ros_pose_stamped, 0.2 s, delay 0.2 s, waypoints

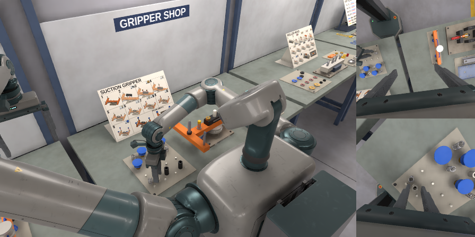R 463 82 33, -1 0 -100, 71 -70 0, 37. L 544 472 375, 0 0 -100, 0 100 0, 128. Base. Camera -194 397 887, 67 -44 -59, -56 -83 -2
right_pose: {position: {x: 0.4627, y: 0.0819, z: 0.0328}, orientation: {x: -0.922, y: -0.388, z: 0.002, w: 0.002}}
right_gripper: {position: 0.0368}
left_pose: {position: {x: 0.5440, y: 0.4719, z: 0.3754}, orientation: {x: -0.001, y: 1.000, z: -0.001, w: 0.000}}
left_gripper: {position: 0.1280}
base: {forward: 0.0000, left: 0.0000, turn_left: 0.000}

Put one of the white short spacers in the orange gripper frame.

right_pose: {position: {x: 0.4631, y: 0.0816, z: 0.0233}, orientation: {x: -0.922, y: -0.388, z: 0.000, w: 0.003}}
right_gripper: {position: 0.0374}
left_pose: {position: {x: 0.5437, y: 0.4711, z: 0.3758}, orientation: {x: -0.001, y: 1.000, z: 0.000, w: 0.001}}
base: {forward: -0.0002, left: -0.0003, turn_left: 0.001}
